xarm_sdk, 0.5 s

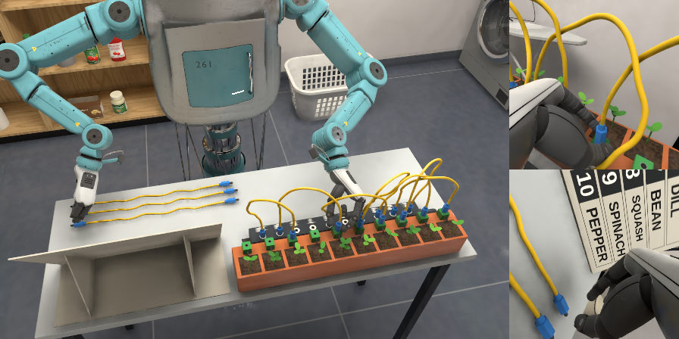R 391 -450 54, 3 -57 -82, 100 1 3, 12, tips 15 27 124, 16 66 125, 6 43 74. L 611 216 109, 55 -48 -68, -67 -74 -2, 11, tips 15 -29 125, 15 -65 125, 6 -44 74. Base. Camera 1203 -108 987, -68 13 -72, 20 98 -1
right.set_servo_cartesian([391.2, -450.2, 54.0, 178.2, 34.9, 89.8])
right.set_gripper_position(106)
right.move_thumb(15.1, 27.3, 123.9)
right.move_index(15.5, 65.5, 125.3)
right.move_middle(6.4, 43.1, 74.1)
left.set_servo_cartesian([611.0, 215.8, 108.7, -178.3, -47.0, -43.5])
left.set_gripper_position(93)
left.move_thumb(15.4, -28.8, 124.5)
left.move_index(15.0, -64.8, 125.2)
left.move_middle(5.8, -43.9, 74.4)
base.move(0.0, 0.0, 0.0)

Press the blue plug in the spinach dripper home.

right.set_servo_cartesian([391.1, -450.1, 54.1, 178.2, 35.0, 89.8])
right.set_gripper_position(108)
right.move_thumb(15.4, 27.2, 123.8)
right.move_index(15.4, 65.7, 125.3)
right.move_middle(6.1, 43.4, 73.6)
left.set_servo_cartesian([610.7, 215.9, 114.7, -178.4, -47.0, -43.6])
left.set_gripper_position(80)
left.move_thumb(15.3, -30.3, 124.2)
left.move_index(15.0, -62.9, 125.2)
left.move_middle(6.8, -44.0, 74.5)
base.move(0.0, 0.1, 0.0)
